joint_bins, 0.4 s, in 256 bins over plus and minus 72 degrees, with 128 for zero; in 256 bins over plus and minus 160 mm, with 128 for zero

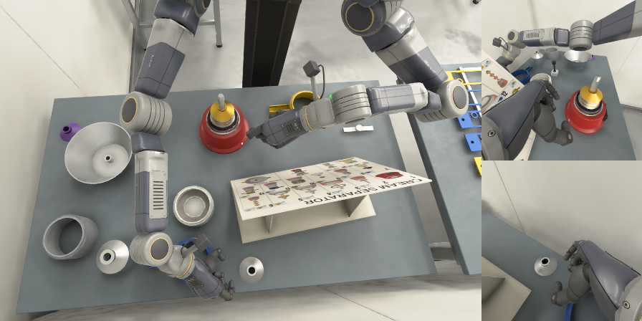R joints 11 68 -58 25 96 -60 -20, 678 -52 58, -28 49 -83, 89 45 -4, 32, tips 16 14 108, 15 79 109, 6 44 74, -10 40 66, -21 39 60. L joints 53 64 -86 124 86 -59 29, 302 -5 178, -43 -40 -81, -67 74 -1, 32, tips 16 -14 108, 16 -79 109, 6 -43 74, -10 -41 64, -22 -40 58. Torso joints 535. Base. Camera 626 -42 791, -33 -1 -94, -9 100 2

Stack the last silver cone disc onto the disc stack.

126 125 107 150 110 153 169 87 128 128 128 128 128 128 128 128 128 128 128 128 128 128 128 131 127 127 128 129 127 125 85 128 128 128 128 128 128 128 128 128 128 128 129 128 129 129 127 128 128 128
